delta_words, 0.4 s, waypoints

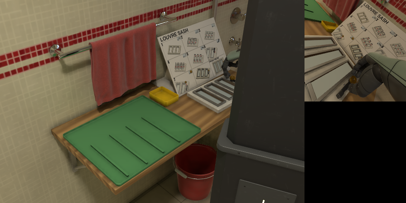R 407 781 1425, 1 100 1, -89 0 46, 31, tips 19 31 149, 30 81 150, 8 81 150, -13 49 79. Base. Camera 832, 0 55 84, 100 0 0

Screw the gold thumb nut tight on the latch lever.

R down 4 near 1 ccw 2 close 1t500500500i500500500m500500500r500500501 B500500500
